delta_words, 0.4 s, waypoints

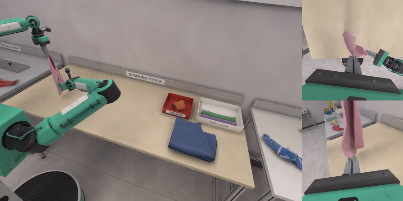R -598 687 990, -71 48 52, 59 0 81, 3. L -704 494 1083, 11 99 -5, 89 -12 -44, 3. Base. Camera 901, 4 62 78, 100 -7 0

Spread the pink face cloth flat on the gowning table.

R right 32 up 21 away 8 tipnear 5 ccw 1 tipright 7 close 3 L left 1 down 14 away 13 tipnear 2 ccw 7 tipright 5 close 1 B500500500
